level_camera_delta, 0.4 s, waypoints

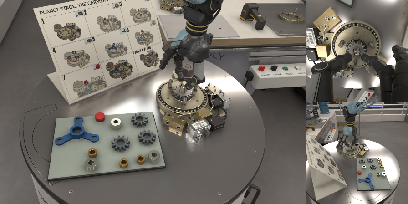R 140 496 661, -1 100 4, -47 -4 88, 22, tips 0 -24 175, 30 97 176, 0 21 178, -30 97 176. Base. Camera 584, 5 67 74, 100 -7 0

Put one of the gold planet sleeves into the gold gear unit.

R430460440498467500507t500497501i500518489m500504500r500518489 B500500500
